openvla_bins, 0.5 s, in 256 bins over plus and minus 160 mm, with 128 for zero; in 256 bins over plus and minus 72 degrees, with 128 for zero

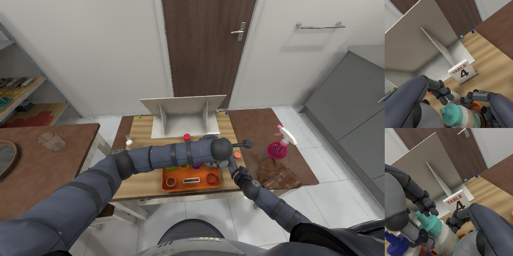R 92 141 678, -87 -4 49, 37 -71 59, 38, tips 15 18 124, 24 71 125, 7 71 125, -10 43 56, -22 42 51. L 87 108 639, 1 64 77, 15 76 -64, 47, tips 15 -15 124, 24 -78 126, 7 -78 125, -10 -40 66, -21 -39 60. Base. Camera 701, 0 -64 -77

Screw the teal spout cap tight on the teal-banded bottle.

128 128 128 128 128 128 62 128 128 128 128 128 128 128 128 128 128 128 128 128 128 128 128 128 127 129 102 96 86 128 122 128 128 136 128 128 135 128 128 128 128 128 128 128 128 128 128
